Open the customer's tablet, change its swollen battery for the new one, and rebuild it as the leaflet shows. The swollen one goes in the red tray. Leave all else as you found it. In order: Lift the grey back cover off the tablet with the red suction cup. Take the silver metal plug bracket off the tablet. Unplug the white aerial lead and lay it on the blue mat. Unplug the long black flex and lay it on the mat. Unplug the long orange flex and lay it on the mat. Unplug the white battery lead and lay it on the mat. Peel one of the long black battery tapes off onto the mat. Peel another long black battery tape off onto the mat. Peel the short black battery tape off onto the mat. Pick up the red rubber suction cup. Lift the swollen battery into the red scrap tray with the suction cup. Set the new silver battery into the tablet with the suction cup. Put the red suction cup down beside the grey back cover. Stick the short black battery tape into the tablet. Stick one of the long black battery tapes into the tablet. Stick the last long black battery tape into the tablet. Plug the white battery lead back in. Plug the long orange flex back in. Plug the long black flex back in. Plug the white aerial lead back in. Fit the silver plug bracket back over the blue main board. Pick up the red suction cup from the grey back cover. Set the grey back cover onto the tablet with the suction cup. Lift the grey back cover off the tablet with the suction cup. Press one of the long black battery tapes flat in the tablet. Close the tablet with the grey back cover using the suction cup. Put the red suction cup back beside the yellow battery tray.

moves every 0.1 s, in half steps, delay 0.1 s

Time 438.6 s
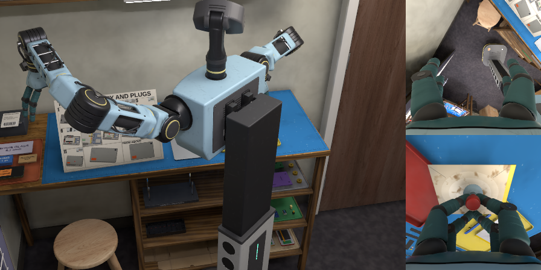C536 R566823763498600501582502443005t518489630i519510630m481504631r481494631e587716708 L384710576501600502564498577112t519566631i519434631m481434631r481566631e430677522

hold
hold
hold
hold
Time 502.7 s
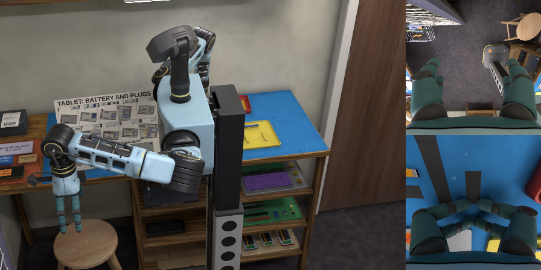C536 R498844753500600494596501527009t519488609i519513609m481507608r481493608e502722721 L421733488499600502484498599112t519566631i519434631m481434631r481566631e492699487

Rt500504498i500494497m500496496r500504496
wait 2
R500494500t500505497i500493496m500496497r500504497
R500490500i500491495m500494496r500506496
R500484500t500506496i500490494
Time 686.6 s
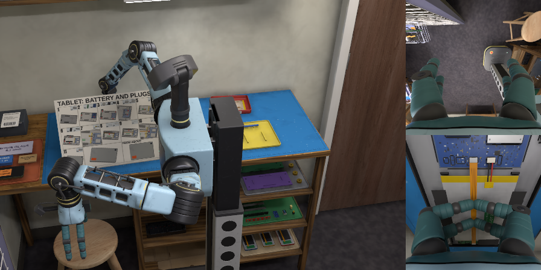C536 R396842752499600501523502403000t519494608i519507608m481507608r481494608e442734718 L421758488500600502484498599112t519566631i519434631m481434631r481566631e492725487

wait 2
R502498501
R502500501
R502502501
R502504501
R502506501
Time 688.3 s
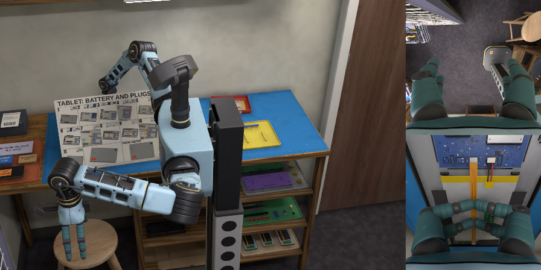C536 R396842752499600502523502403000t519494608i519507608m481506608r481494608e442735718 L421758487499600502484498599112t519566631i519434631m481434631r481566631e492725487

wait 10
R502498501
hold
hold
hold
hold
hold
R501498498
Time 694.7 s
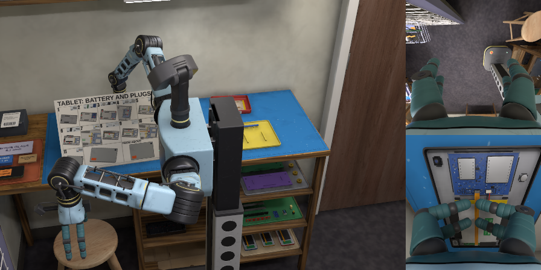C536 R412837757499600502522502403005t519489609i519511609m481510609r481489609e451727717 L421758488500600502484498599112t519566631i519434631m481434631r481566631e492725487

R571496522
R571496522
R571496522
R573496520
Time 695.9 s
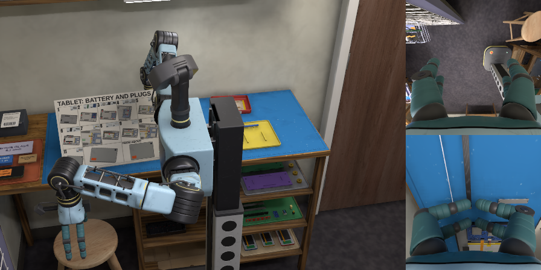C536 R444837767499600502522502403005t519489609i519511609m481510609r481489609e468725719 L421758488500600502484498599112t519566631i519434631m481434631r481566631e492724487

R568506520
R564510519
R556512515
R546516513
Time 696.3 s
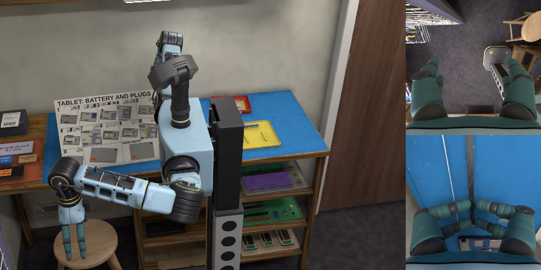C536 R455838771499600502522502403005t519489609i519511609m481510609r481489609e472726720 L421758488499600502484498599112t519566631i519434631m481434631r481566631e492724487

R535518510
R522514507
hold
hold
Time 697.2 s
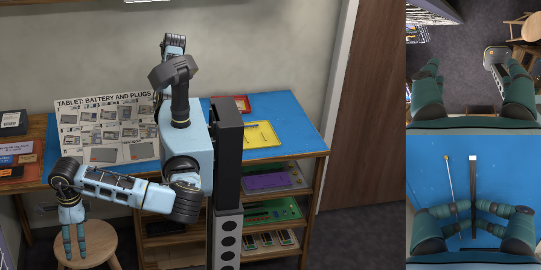C536 R461841772500600502523502403005t519489609i519511609m481510609r481489609e474728721 L421758488499600502484498599112t519566631i519434631m481434631r481566631e492724487

R504502498
hold
hold
R503500500
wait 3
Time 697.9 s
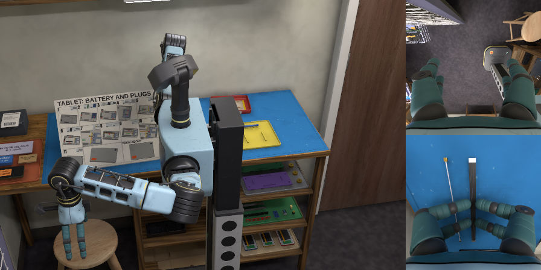C536 R461842772500600502523502403005t519489609i519511609m481510609r481489609e474729722 L421758488499600502484498599112t519566631i519434631m481434631r481566631e492724487

hold
R500502500
hold
R501504498
hold
R501504498
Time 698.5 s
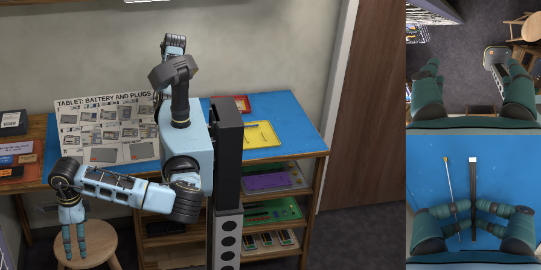C536 R461842772500600502523502403005t519489609i519511609m481510609r481489609e474729722 L421758488499600502484498599112t519566631i519434631m481434631r481566631e492724487

hold
hold
R501502498
R501504498
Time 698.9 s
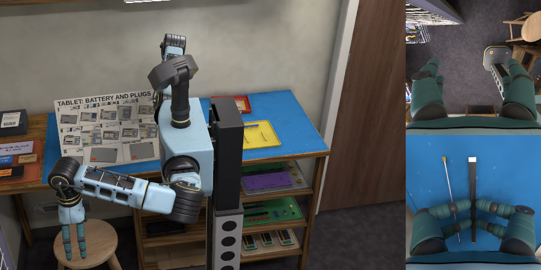C536 R461843772500600502523502403005t519489609i519511609m481510609r481489609e474729722 L421758488499600502484498599112t519566631i519434631m481434631r481566631e492724487

hold
R502504501
hold
R502502501
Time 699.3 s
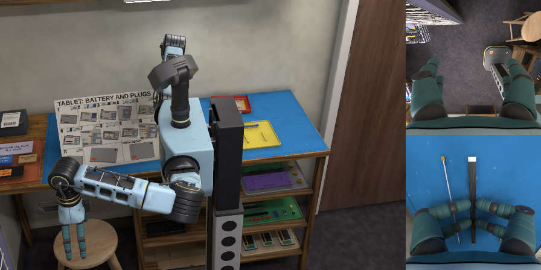C536 R461844772500600502523502403005t519489609i519511609m481510609r481489609e474730722 L421758488499600502484498599112t519566631i519434631m481434631r481566631e492724487

R503502500
R501500498
Rm500501500
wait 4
Rt500501500i500499500m500499500r500501500
Rt500505500i500495500m500495500r500505500
hold
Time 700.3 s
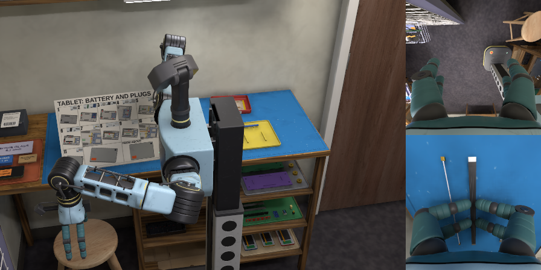C536 R461844772500600502523502403001t519491609i519509609m481509609r481491609e474730722 L421758488499600502484498599112t519566631i519434631m481434631r481566631e492724487

Rt500501500i500499500m500498500r500502500
Rt500500498i500499498m500499498r500501498
R502502501t500503498i500495497m500495497r500505497
Rt500504498i500494497m500495497r500506497
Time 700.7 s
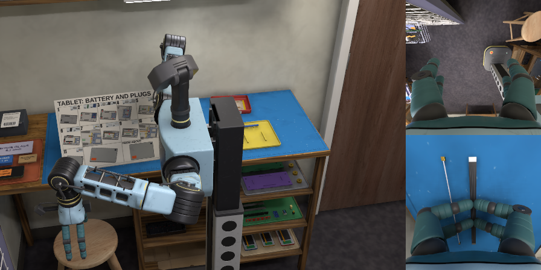C536 R461844772500600502523502403000t519493608i519507608m481507608r481493608e474730722 L421758488499600502484498599112t519566631i519434631m481434631r481566631e492724487

Rm500495497
Ri500495497
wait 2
R500498500
R500496500
R501492498
R501490498t500503498m500495497
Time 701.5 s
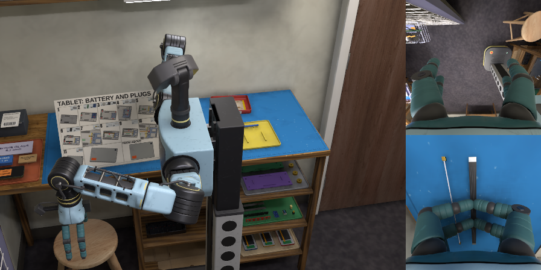C536 R461843772500600502523502403000t519494608i519506608m481507608r481494608e474730722 L421758488499600502484498599112t519566631i519434631m481434631r481566631e492724487

R501490498
R501490498
R503490500
R503490500
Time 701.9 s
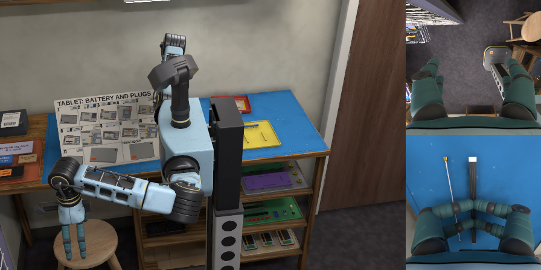C536 R461842772500600502523502403000t519494608i519506608m481507608r481494609e474728721 L421758488499600502484498599112t519566631i519434631m481434631r481566631e492724487

hold
hold
hold
hold
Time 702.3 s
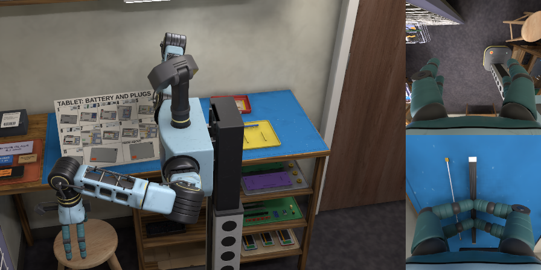C536 R461841772500600502523502403000t519494608i519506608m481507608r481494609e474728721 L421758488499600502484498599112t519566631i519434631m481434631r481566631e492724487

R492494497
R484488495
R476484492499500502500
R472482491
R467486490
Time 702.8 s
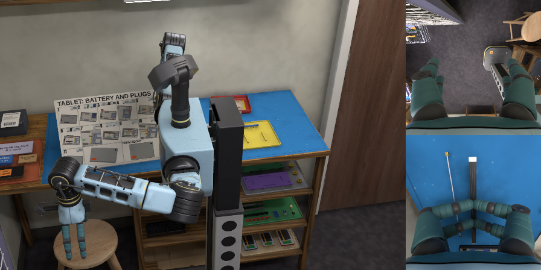C536 R459839771499600502523502403000t519494608i519506608m481507608r481494609e473726720 L421758488499600502484498599112t519566631i519434631m481434631r481566631e492724487

R463490489
R460496490
R459498488
R459498488
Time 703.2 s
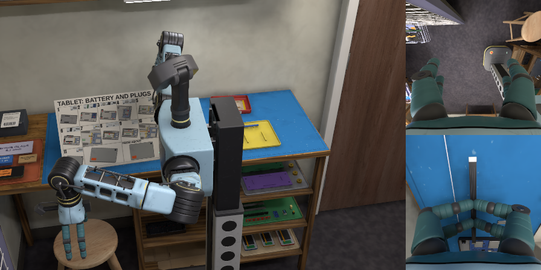C536 R451838770499600501523502403000t519494608i519506608m481507608r481494609e470726720 L421758488499600502484498599112t519566631i519434631m481434631r481566631e492724487

R458498485
R460498487
R460498487
R459500488
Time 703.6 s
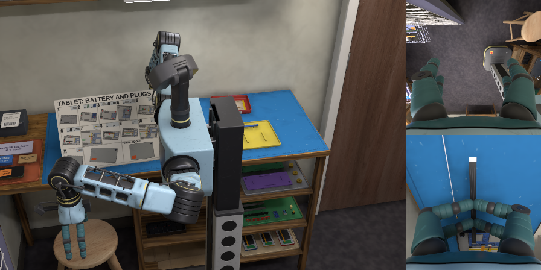C536 R445838768499600501523501403000t519494608i519506608m481507608r481494609e467725720 L421758488499600502484498599112t519566631i519434631m481434631r481566631e492724487

R459500488
R459500488
R459498488
R457498487
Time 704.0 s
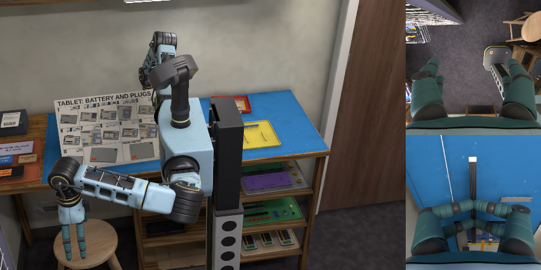C536 R437838766499600501523501403000t519494608i519506608m481507608r481494609e463726719 L421758488499600502484498599112t519566631i519434631m481434631r481566631e492724487

R460498487
R460498487
R460498487
R459498488
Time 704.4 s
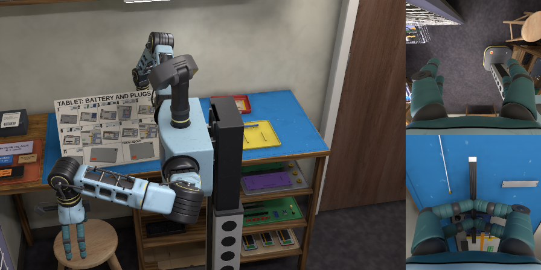C536 R431837764499600501523501403000t519494608i519506608m481507608r481494609e460726719 L421758488499600502484498599112t519566631i519434631m481434631r481566631e492724487

R459498488
R459498488
R459498488
R459500488
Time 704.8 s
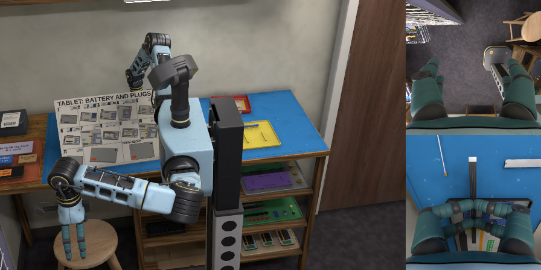C536 R424837762499600501523501403000t519494608i519506608m481507608r481494609e456727719 L421758488499600502484498599112t519566631i519434631m481434631r481566631e492724487

R460500487
R459500488
R460500490
R460498490
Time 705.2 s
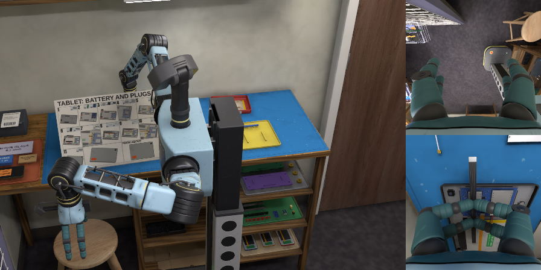C536 R417838761499600501523501403000t519494608i519506608m481507608r481494609e453728719 L421758488499600502484498599112t519566631i519434631m481434631r481566631e492725487

R461498488
R460498487
R459498488
R459500488
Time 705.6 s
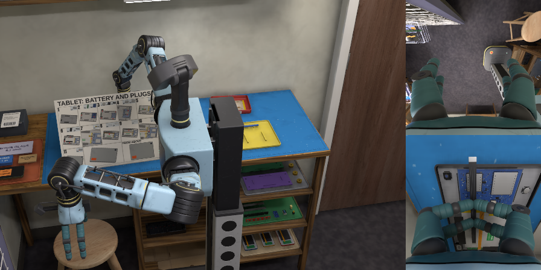C536 R410837759500600501523501403000t519494608i519506608m481507608r481494609e450730718 L421758488499600502484498599112t519566631i519434631m481434631r481566631e492725487

R460502490
R460504490
R462506491
R466510492
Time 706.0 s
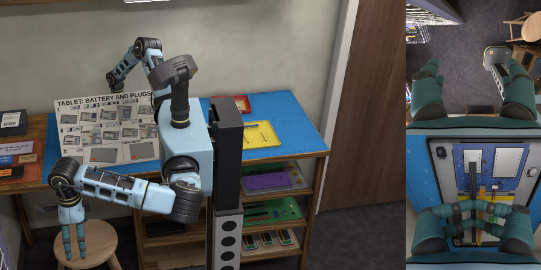C536 R403838757500600501523501403000t519494608i519506608m481507608r481494608e446732718 L421758488499600502484498599112t519566631i519434631m481434631r481566631e492725487

R470512492
R475512493
R479510494
R486506495
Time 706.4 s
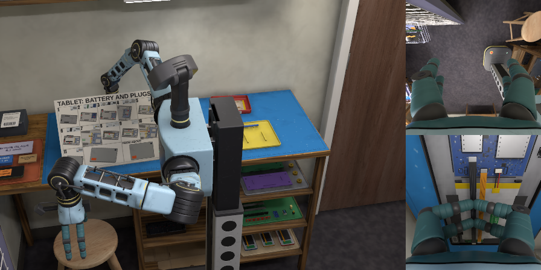C536 R398840756500600501523501403000t519494608i519506608m481507608r481494608e444735719 L421758488499600502484498599112t519566631i519434631m481434631r481566631e492725487

hold
R498500499
hold
hold
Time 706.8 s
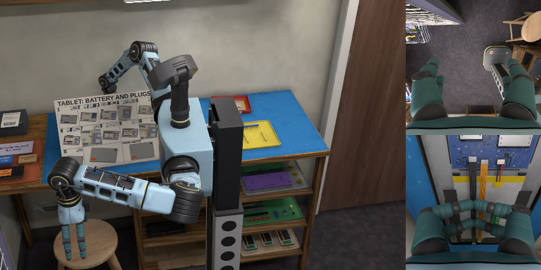C536 R396841756499600501523501403000t519494608i519506608m481507608r481494608e443736719 L421758488499600502484498599112t519566631i519434631m481434631r481566631e492725487

R500500500500502500500
hold
R500500500
R500502500
R500502500500502500500
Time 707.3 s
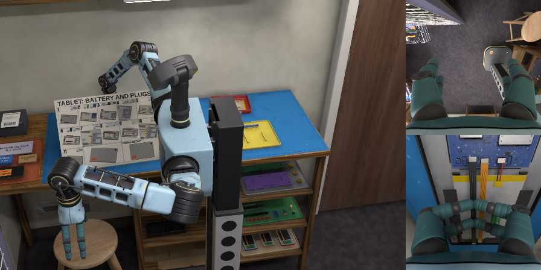C536 R396841756499600501522501403000t519494608i519506608m481507608r481494608e443736719 L421758488499600502484498599112t519566631i519434631m481434631r481566631e492725487

R500502500
hold
R500498500
hold
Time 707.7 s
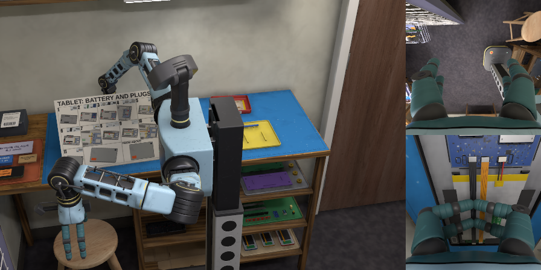C536 R395842756499600501521501402000t519494608i519506608m481507608r481494608e443737719 L421758488499600502484498599112t519566631i519434631m481434631r481566631e492725487

hold
hold
hold
R501500498
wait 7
R504498498500498500500
hold
hold
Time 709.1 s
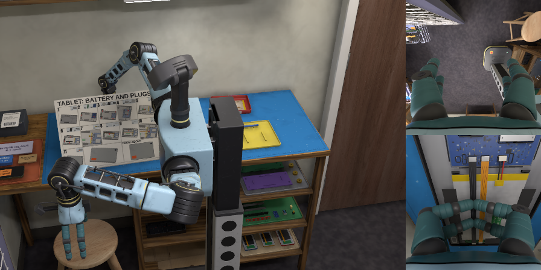C536 R396842756500600501522501402000t519494608i519506608m481507608r481494608e443737719 L421758488499600502484498599112t519566631i519434631m481434631r481566631e492725487

R503498500
hold
hold
R503500500
hold
R501502498
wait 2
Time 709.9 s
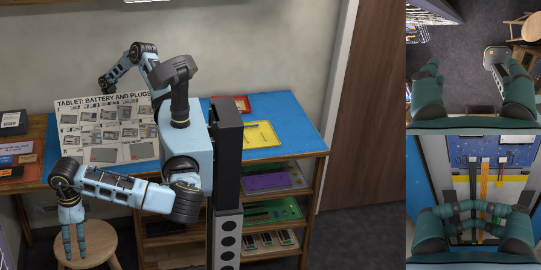C536 R396842756499600501522501403000t519494608i519506608m481506608r481494608e443737719 L421758488499600502484498599112t519566631i519434631m481434631r481566631e492725487

R503502500
hold
R503498500
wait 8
R503500500
hold
R502500501
hold
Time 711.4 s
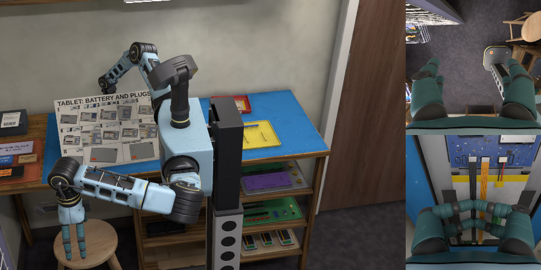C536 R396842756499600501522501403000t519494608i519506608m481506608r481494608e443737719 L421758488499600502484498599112t519566631i519434631m481434631r481566631e492725487

hold
hold
R501500498
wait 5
R503502500
hold
hold
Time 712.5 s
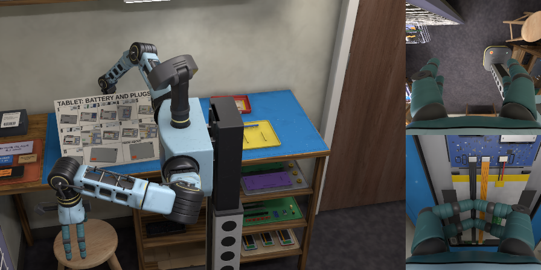C536 R395842756500600501522501403000t519494608i519506608m481506608r481494608e442737719 L421758488499600502484498599112t519566631i519434631m481434631r481566631e492725487

R503504500
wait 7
R503500500
R503502500
hold
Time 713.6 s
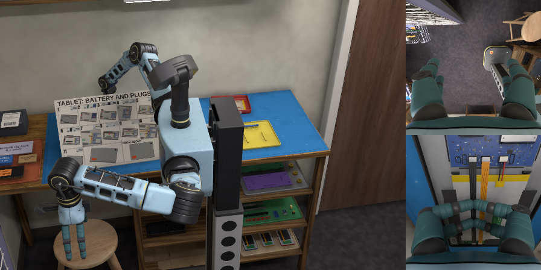C536 R395842756499600501522501403000t519494608i519506608m481506608r481494608e443737719 L421758488499600502484498599112t519566631i519434631m481434631r481566631e492725487

R503500500
hold
R503498500
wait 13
R503496500
hold
hold
R504496498
hold
hold
hold
R503494500
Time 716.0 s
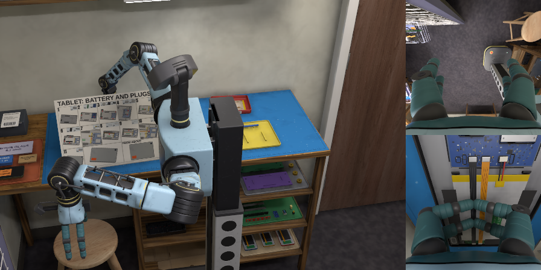C536 R396842756499600501522501403000t519494609i519506609m481507608r481494608e443737719 L421758488500600502484498599112t519566631i519434631m481434631r481566631e492725487

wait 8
R502498497
R502500497
R502502497
R501504498
hold
R501506498
